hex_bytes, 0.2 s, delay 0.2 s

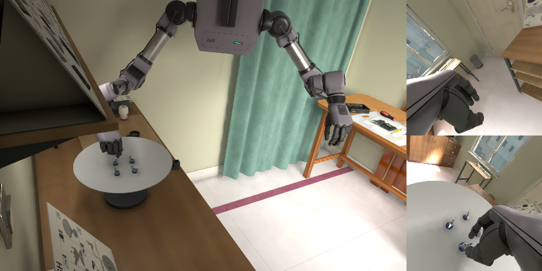R -280 673 969, 0 100 0, 69 0 -72, 6, tips 15 31 124, 22 61 125, 5 44 74, -11 40 66, -27 38 60. L 529 550 988, 0 100 0, -15 0 99, 23, tips 15 -28 124, 22 -66 125, 5 -65 125, -11 -40 66, -27 -38 60. Base. Camera 857, 4 50 86, 100 -9 0

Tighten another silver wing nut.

7F881784D7FE7FB84EEF6800800800800800800800800800800800800800800800800800800800800800C29800800800800800800800800800800800800800800800800800800
